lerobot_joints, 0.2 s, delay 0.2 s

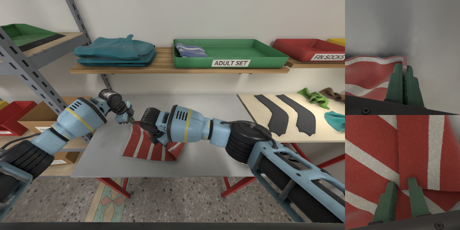R joints 97 -2 -88 73 62 -95 -65, 503 44 779, 10 -17 -98, -65 -76 6, 19. L joints 86 33 -58 74 63 -79 -58, 640 233 793, 21 -17 -96, 98 1 21, 3. Torso joints 395. Base. Head 0 46. Camera 199 0 1300, 70 0 -72, 0 -100 0
{"right_j1.pos": 97.2, "right_j2.pos": -2.0, "right_j3.pos": -87.7, "right_j4.pos": 73.0, "right_j5.pos": 61.6, "right_j6.pos": -94.6, "right_j7.pos": -64.9, "right_grip.pos": 17, "left_j1.pos": 85.6, "left_j2.pos": 32.8, "left_j3.pos": -57.6, "left_j4.pos": 74.2, "left_j5.pos": 62.6, "left_j6.pos": -79.2, "left_j7.pos": -58.4, "left_grip.pos": 2, "t1.pos": 394.6, "forward.pos": 0.0, "left.pos": 0.0, "turn_left.pos": 0.0, "pan.pos": 0.1, "tilt.pos": 45.8}

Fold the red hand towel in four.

{"right_j1.pos": 97.4, "right_j2.pos": -3.9, "right_j3.pos": -88.1, "right_j4.pos": 69.3, "right_j5.pos": 63.3, "right_j6.pos": -97.1, "right_j7.pos": -66.9, "right_grip.pos": 11, "left_j1.pos": 85.7, "left_j2.pos": 32.7, "left_j3.pos": -57.6, "left_j4.pos": 74.0, "left_j5.pos": 62.7, "left_j6.pos": -79.3, "left_j7.pos": -58.4, "left_grip.pos": 2, "t1.pos": 394.5, "forward.pos": 0.0, "left.pos": -0.2, "turn_left.pos": 0.0, "pan.pos": 0.1, "tilt.pos": 45.8}
